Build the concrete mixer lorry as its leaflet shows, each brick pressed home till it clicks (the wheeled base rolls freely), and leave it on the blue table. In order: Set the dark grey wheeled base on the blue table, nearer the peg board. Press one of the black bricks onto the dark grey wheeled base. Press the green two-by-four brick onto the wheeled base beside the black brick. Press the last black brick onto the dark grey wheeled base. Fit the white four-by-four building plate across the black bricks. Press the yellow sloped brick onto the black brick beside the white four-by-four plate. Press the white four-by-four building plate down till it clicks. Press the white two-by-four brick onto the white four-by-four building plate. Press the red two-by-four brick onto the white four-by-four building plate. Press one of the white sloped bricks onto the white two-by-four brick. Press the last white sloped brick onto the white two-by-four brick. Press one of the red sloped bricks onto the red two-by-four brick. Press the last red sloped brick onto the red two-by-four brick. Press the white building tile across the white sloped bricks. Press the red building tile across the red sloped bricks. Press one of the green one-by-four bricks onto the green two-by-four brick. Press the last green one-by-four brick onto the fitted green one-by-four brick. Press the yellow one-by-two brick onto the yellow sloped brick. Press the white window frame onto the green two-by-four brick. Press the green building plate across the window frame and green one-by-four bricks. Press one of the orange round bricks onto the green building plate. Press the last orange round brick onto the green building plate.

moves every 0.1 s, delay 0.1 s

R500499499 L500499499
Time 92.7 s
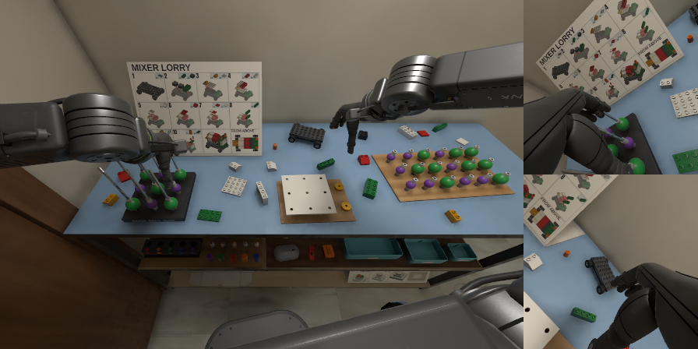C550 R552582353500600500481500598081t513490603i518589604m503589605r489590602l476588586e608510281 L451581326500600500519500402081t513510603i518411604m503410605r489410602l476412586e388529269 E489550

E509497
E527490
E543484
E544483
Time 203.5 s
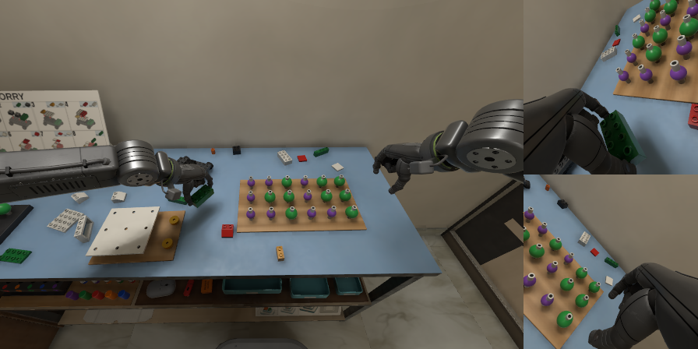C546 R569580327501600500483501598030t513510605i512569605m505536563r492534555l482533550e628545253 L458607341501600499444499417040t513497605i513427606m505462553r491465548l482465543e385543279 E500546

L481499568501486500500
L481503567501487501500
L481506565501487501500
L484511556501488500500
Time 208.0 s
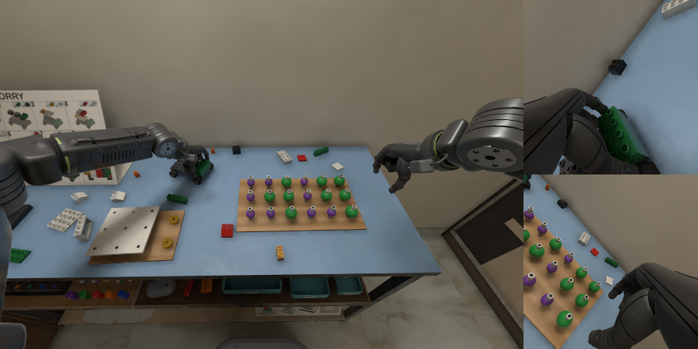C546 R569579327501600500482501598030t513510605i512569605m505536563r492534555l482533550e628545254 L448619378502600499468499405043t515500604i516427605m505462553r491464547l482465543e401549297 E500546

L498496498t499505500i500493500m500500501r500501501l500500501
L498486499500501500500t498509500i498489500m500501505l501502502
L497476501501504502500t497509499i497488499m500502506r500502505l500501504
L495468504502507504500t498502500i496494499m500501506r500501503l500501503
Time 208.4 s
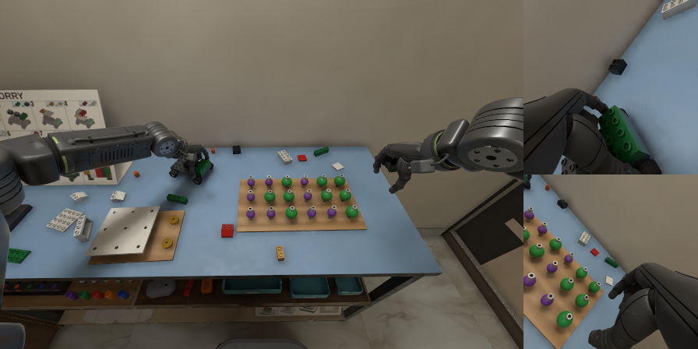C546 R569579327501600500482501598030t513510605i512569605m505536563r492534555l482533550e628545253 L448618377502600498467499406054t514506604i516417605m505463555r491465548l482466544e401549296 E500546

L492473507503512507500t499498500i497500500m500500505r500501503
L489482510504516508500i499502501r500500504l500500501e503495502
L487490512505518509500i500502501l500500501
L486495513506519510500t500499500m500500501r500500504
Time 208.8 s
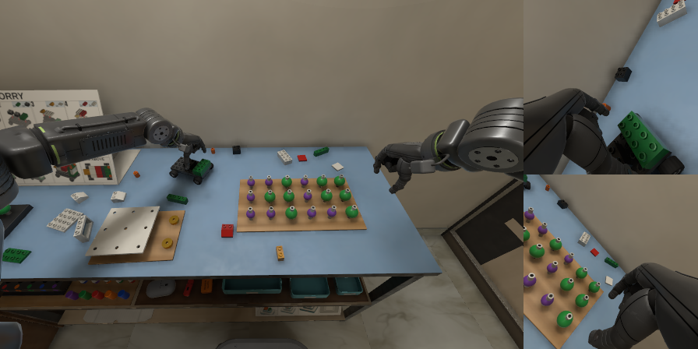C546 R569579327501600500482500598030t513510605i512569605m505536563r492534555l482533550e628545253 L445610380495600501456499410054t513506604i513415605m505463561r492466553l482467547e400546296 E500546

L485497513506519510500m500500501r500500502l501500501
L485499512507520510500l501500501
L485500512508520509500l501500501
L485500512508520508500l500500501
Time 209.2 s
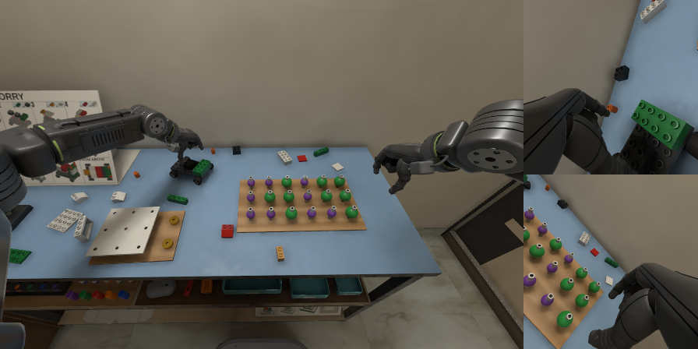C546 R569580326501600500482501598030t513510605i512569605m505536563r492534555l482533550e628545253 L440610384486598510438499422053t513505604i513416606m505463562r492466555l482467548e401548297 E500546

L485501512508519508500l500500501
L486500512508517507500l500500502
L488501510507515506500
L490501507506512505500
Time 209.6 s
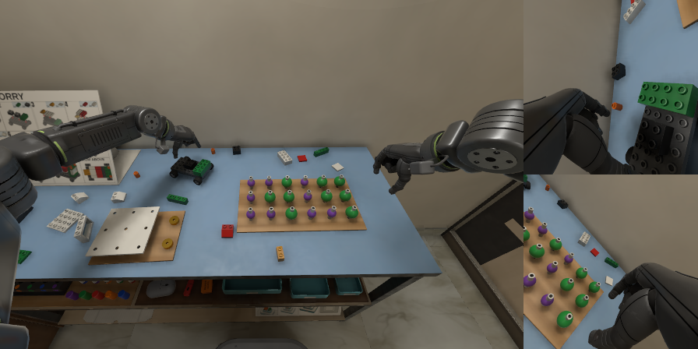C546 R569580326501600500482501598030t513510605i512569605m505536563r492534555l482533550e629545253 L436610389481596521424499436053t513505604i513416606m505463562r492466556l482467549e402552297 E500546

L493500504504508503500
hold
hold
hold
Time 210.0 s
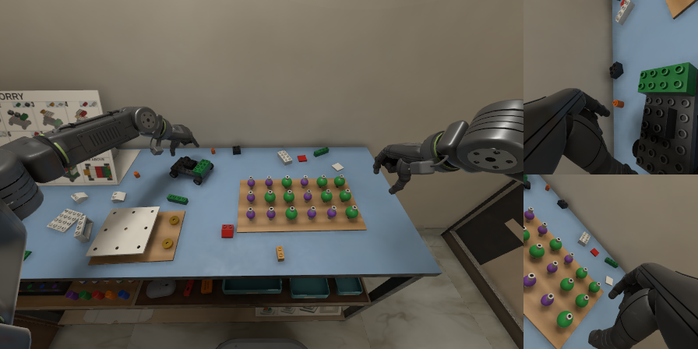C546 R569580326501600500482501598030t513510605i512569605m505536563r492534555l482533550e629545253 L434610391480594527418499443053t513505604i513416606m505463562r492466556l482467550e402554297 E500546

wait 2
B500500495
B500500482
B500500464
B500501448
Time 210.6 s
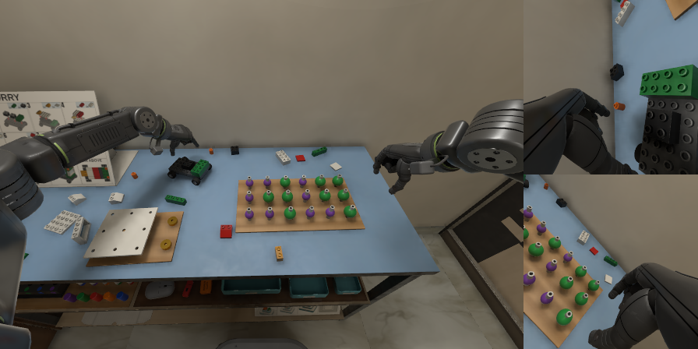C546 R569580326501600500482501598030t513510605i512569605m505536563r492534555l482533550e629545252 L434610391480594527418499443053t513505604i513416606m505463562r492466556l482467550e403554298 E500546

B500501439
B500500439
B499500447
B499500461
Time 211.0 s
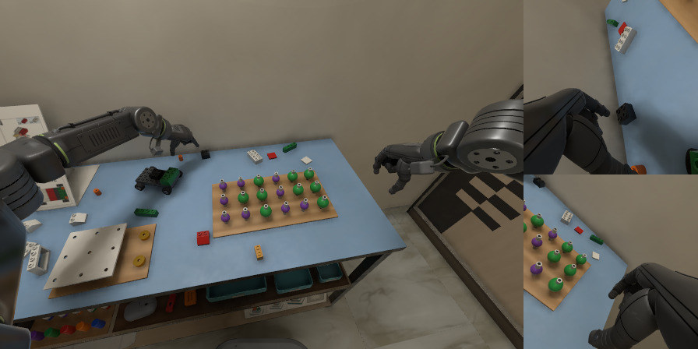C546 R569580326501600500482501598030t513510605i512569605m505536563r492534555l482533550e629545253 L434610391480594527418499443053t513505604i513416606m505463562r492466556l482467550e402554297 E500546

B500500480
hold
hold
hold
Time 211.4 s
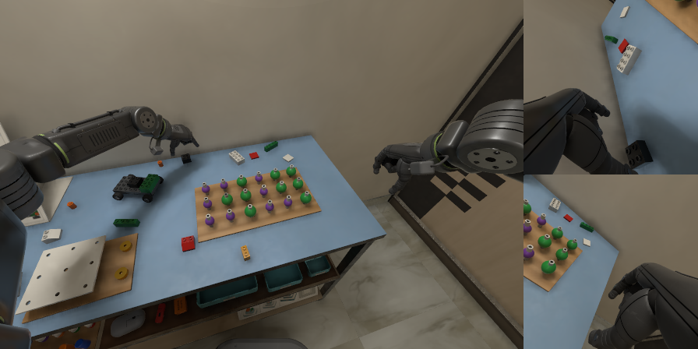C546 R569580327500600500482500598030t513510605i512569605m505536563r492534555l482533550e628545253 L434610391480594527418499443053t513505604i513416606m505463562r492466556l482467550e402554297 E500546

hold
hold
hold
hold
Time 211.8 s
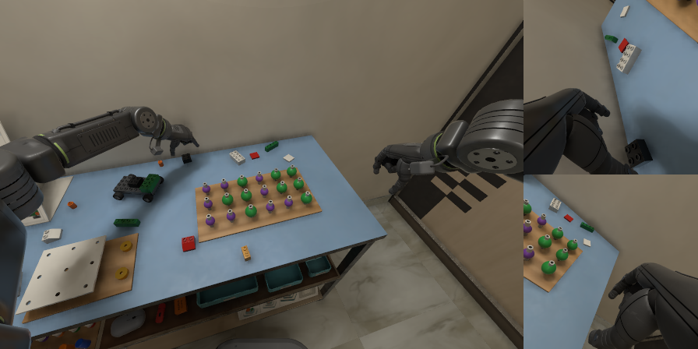C546 R569580326501600500482500598030t513510605i512569605m505536563r492534555l482533550e628545253 L434610391480594527418499443053t513505604i513416606m505463562r492466556l482467550e402554297 E500546

L495506503503505502500t500494501i500503500
L491513507505510503500t500488501i500508500
L488518510507513504500t500487500i500510499
L487519510507514504500t500490500i500510500
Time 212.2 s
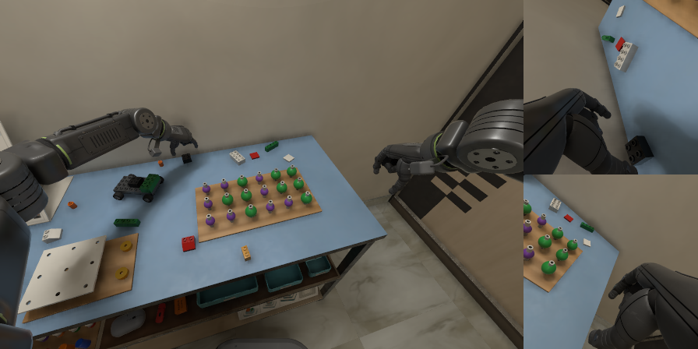C546 R569580326501600500482500598030t513510605i512569605m505536563r492534555l482533550e628545253 L432612392480593531415499447043t513498605i513422606m505463562r492466556l482467550e402556297 E500546

L489516509507512503500t500499500i500502500
L491513507506510502500t501485498i501516499m500500498r500500498l500500499
L494508504504507501500t500498500i500503500m500500501r500501500l500501500
L497504502502504501500t500488499i500513499m500500499r500500499l500500499
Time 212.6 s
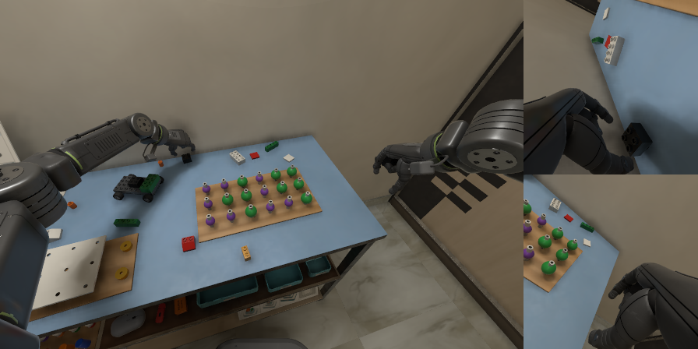C546 R569580326501600500482501598030t513510605i512569605m505536563r492534555l482533550e629545253 L429617395482590540409499459026t513487605i513434606m505463562r492466555l482467550e405562298 E500546

L498501500t499505500i499495500m500500501r500500501l500500501
hold
hold
hold
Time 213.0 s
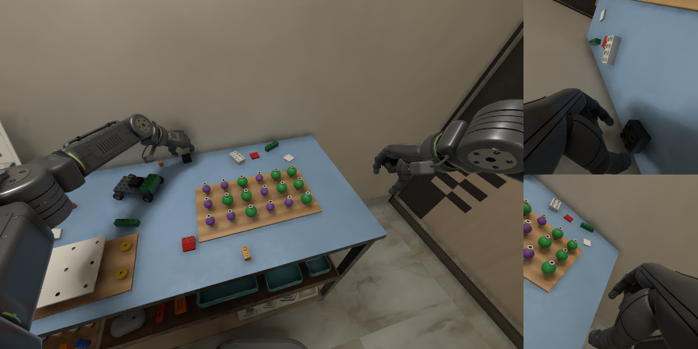C546 R569580326501600500482501598030t513510605i512569605m505536563r492534555l482533550e628545253 L428618396482589541408499461027t512488604i513433605m505463562r492466555l482467550e406563299 E500546

L501501499501500500500
L502504499
L502511499
L501517499
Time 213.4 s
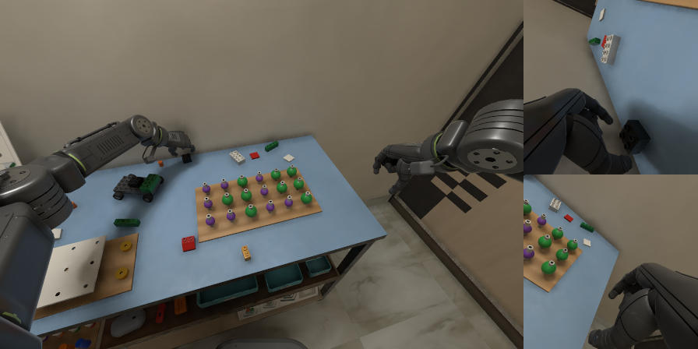C546 R569580326501600500482501598030t513510605i512569605m505536563r492534555l482533550e629545253 L429618396482589541408499461030t512489604i513431605m505463562r492466556l482467550e406564299 E500546

L500518499
L500515499
hold
hold
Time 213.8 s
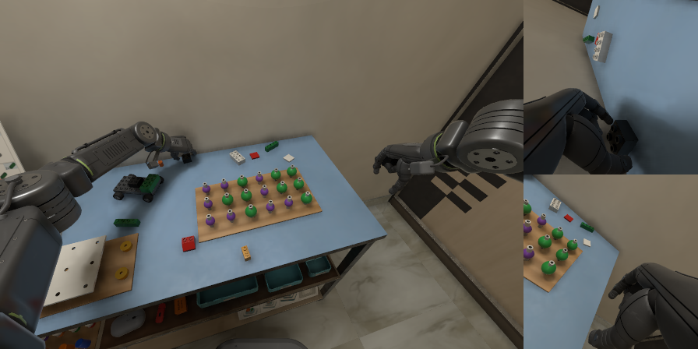C546 R569580326501600500482501598030t513510605i512569605m505536563r492534555l482533550e629545253 L429624396482589542408499461030t512489604i513431605m505463562r492466556l482467550e408567299 E500546

hold
hold
Lt500496500i500503500
Lt500494500i500505500
Li500505500
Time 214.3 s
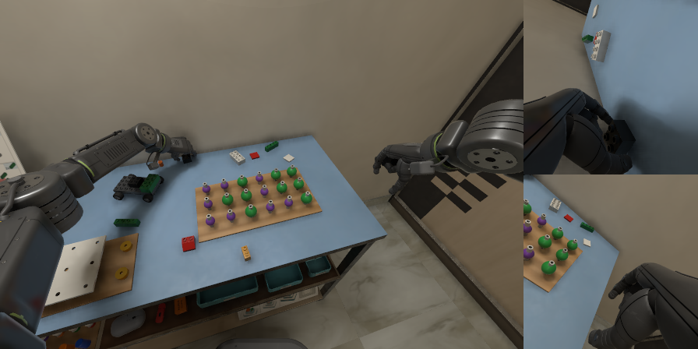C546 R569580326501600500482501598030t513510605i512569605m505536563r492534555l482533550e629545253 L429625396482589542408500461028t512488604i513433605m505463562r492466556l482467550e408567299 E500546

Lt500495500i500505500
Lt500496500i500505500
Li500505500
Lt500497500i500505500
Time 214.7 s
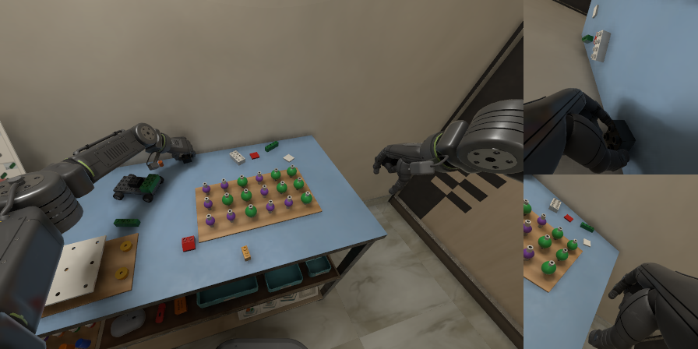C546 R569580326501600500482501598030t513510605i512569605m505536563r492534555l482533550e629545253 L429625396482589542408499461019t512482604i513439605m505463562r492466556l482467550e408567299 E500546

Lt500499500i500501500
Lt501494499i501507499m500500499r500500499l501500499
Lt502486497i502514497m500500497r500500497l501500498
Lt502481495i503519494
Li502518494m500500497l501500498
Lt501480495i502519494m500500497r500500498l501500498
Lt502480494r500500498
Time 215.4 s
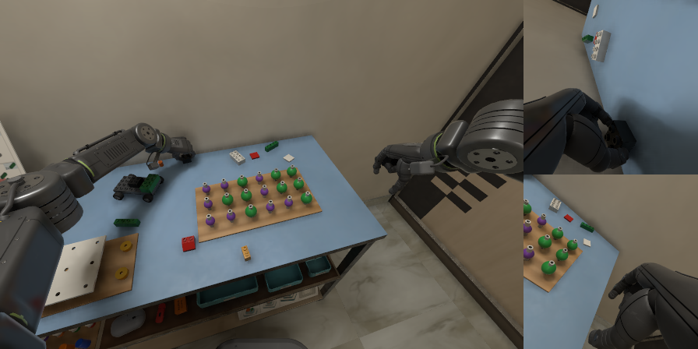C546 R569580326501600500482501598030t513510605i512569605m505536563r492534555l482533550e629545253 L429625396482589542408500461016t513481604i514442605m505463559r492466553l482467548e408567299 E500546

Lm500500497r500500498l500500498
Lr500500498l500500498
hold
Lm500500498r500500498l500500498
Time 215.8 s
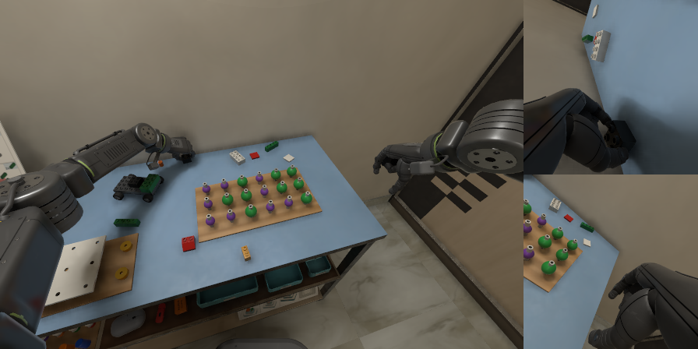C546 R569580326501600500482501598030t513510605i512569605m505536563r492534555l482533550e629545253 L429625396482589542408499461015t513480604i513442605m505463556r492466550l482467546e408567299 E500546

hold
hold
L501499499m500499498r500499499l500499499
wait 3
L500496498r500499499l500499499
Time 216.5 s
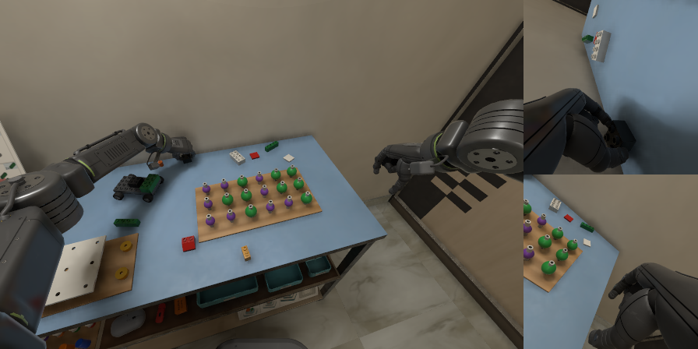C546 R569580326501600500482501598030t513510605i512569605m505536563r492534555l482533550e628545253 L429625396482589542408499461016t513480604i513442605m505462553r492466548l482466544e408567299 E500546

L498491497501499500500
L492480492501494500500
L484471485500489500500e472474485
L476470477500483500500
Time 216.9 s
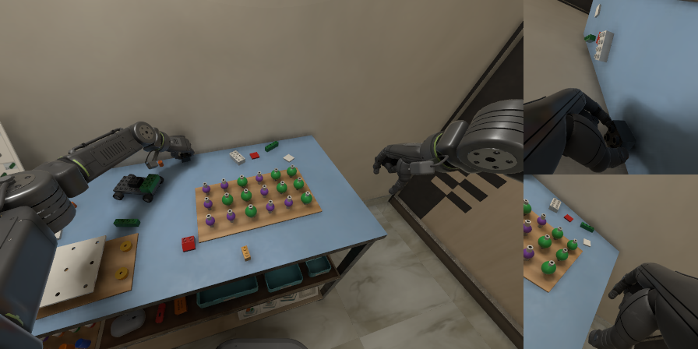C546 R569580326501600500482501598030t513510605i512569605m505536563r492534555l482533550e628545253 L428622395481589542409500458016t513480604i513442605m505462553r492465547l482465543e406566298 E500546

L469474470500479499500
L466480467500477499500
L464483465500476499500
L464484465499475499500
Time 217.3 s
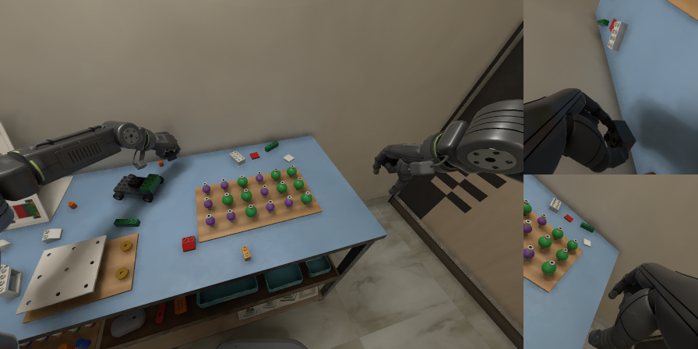C546 R569580326501600500482501598030t513510605i512569605m505536563r492534555l482533550e629545253 L418614387472589537420500440016t513480604i513442605m505462553r492465547l482465543e394556290 E500546

L464484466499474499500
L464484466500474499500
L464484467500474500500
L463484467500474500500
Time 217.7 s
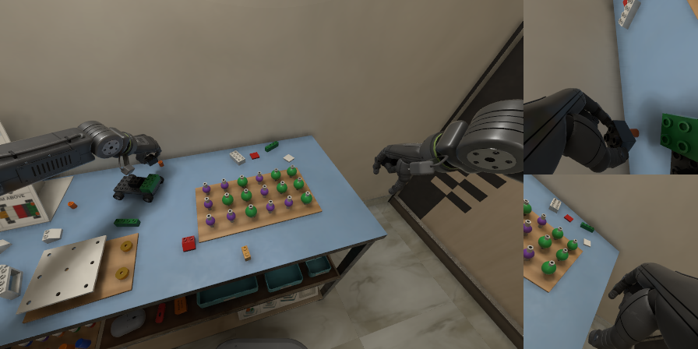C546 R569580327501600500482501598030t513510605i512569605m505536563r492534555l482533550e629545253 L407609376464589528439500421016t513480604i513442605m505462553r492465547l482465543e385550280 E500546

L463484467500474500500
L463485467500474500500
L465489469500475500500
L470498474499475500500e493500484
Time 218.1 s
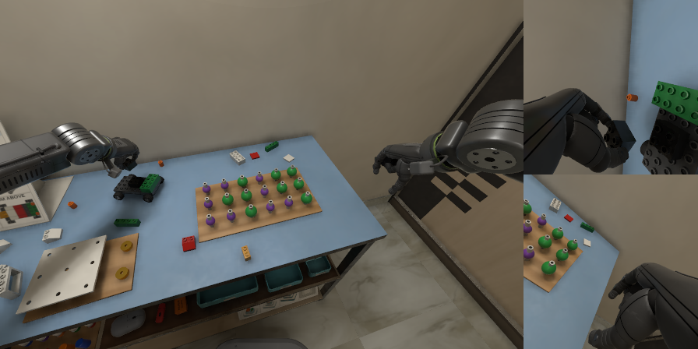C546 R569580327501600500482501598030t513510605i512569605m505536563r492534555l482533550e629545253 L395605366458589517463501407016t513480604i513442605m505462553r492465547l482465543e379550270 E500546

L477509480499477500500e497500493
L487520488499480500500
L495527495499485500500
L500522499
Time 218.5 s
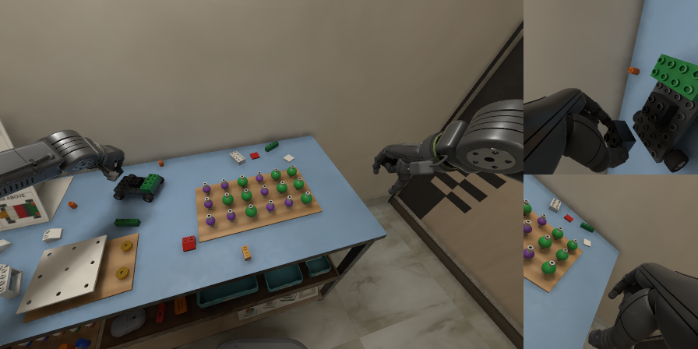C546 R569580327501600500482501598030t513510605i512569605m505536563r492534555l482533550e629545253 L388608360455589506486500401016t513480604i513442605m505462553r492465547l482465543e378550265 E500546

hold
hold
hold
hold
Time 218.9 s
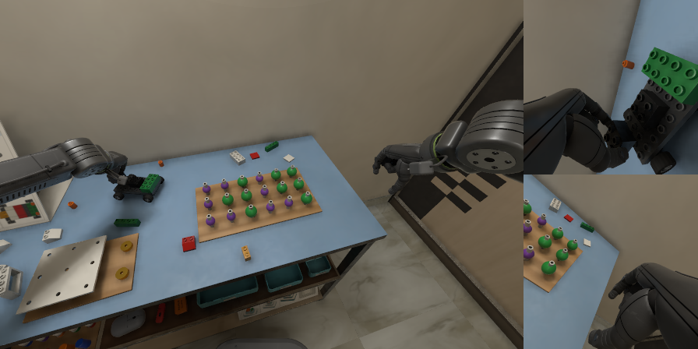C546 R569580327501600500482501598030t513510605i512569605m505536563r492534555l482533550e629545253 L388612360455589503491499400016t513480604i513442605m505462553r492465547l482465543e379551268 E500546

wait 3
L501503501
L502506502501500501500
L502508502
L502508501
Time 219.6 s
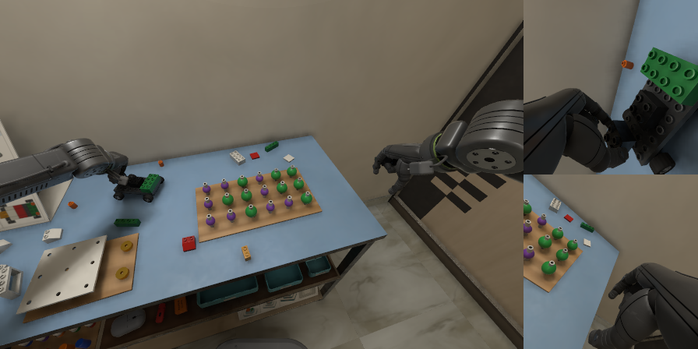C546 R569580327501600500482501598030t513510605i512569605m505536563r492534555l482533550e629545253 L389613360455589504491500400016t513480604i513442605m505462553r492465547l482465543e379551269 E500546

L501507500
L500506499
L500506499
L500505499t501481495i503519494r499499499
